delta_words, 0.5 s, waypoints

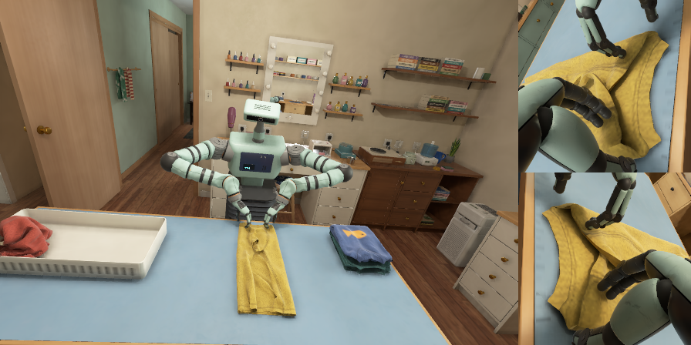R -1 684 928, 0 100 1, 76 1 -65, 47, tips 13 10 105, 18 69 106, 3 69 106. L 133 683 938, 0 100 1, 64 -1 77, 47, tips 13 -10 104, 18 -69 105, 3 -69 105. Base. Camera 1514, 5 41 91, 99 -11 0

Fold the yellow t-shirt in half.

R left 1 down 18 tipaway 0 open 1t500500500i500500500m500500500 L left 1 down 18 away 1 tipaway 0 open 1t500500500i500500500m500500500
